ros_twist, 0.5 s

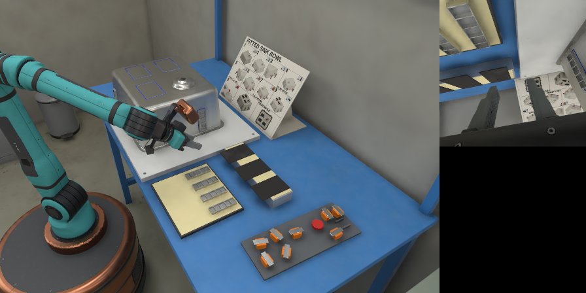R 430 -412 101, 75 -14 -64, 19 98 0, 42. Base. Camera -126 -1105 794, 55 56 -63, 71 -70 0

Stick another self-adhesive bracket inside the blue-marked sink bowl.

twist: {linear: {x: -0.051, y: -0.052, z: -0.118}, angular: {x: -0.04, y: -0.16, z: -0.08}}
gripper: {position: 0.041}
cmd_vel: {linear: {x: 0.000, y: 0.000}, angular: {z: 0.000}}
